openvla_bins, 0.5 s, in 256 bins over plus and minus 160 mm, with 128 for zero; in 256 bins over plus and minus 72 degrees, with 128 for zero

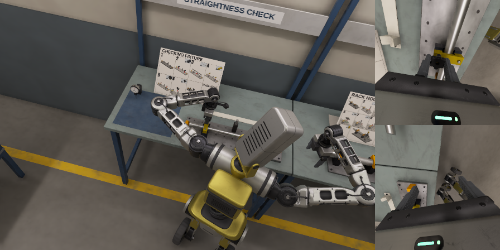R 641 159 1398, -8 61 79, 10 79 -60, 100. L 119 -32 1609, -8 61 79, -27 75 -61, 32. Base. Camera 1348, 8 -61 -79

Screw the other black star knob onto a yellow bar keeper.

128 128 128 128 128 128 231 128 128 128 125 150 156 52 128 128 128
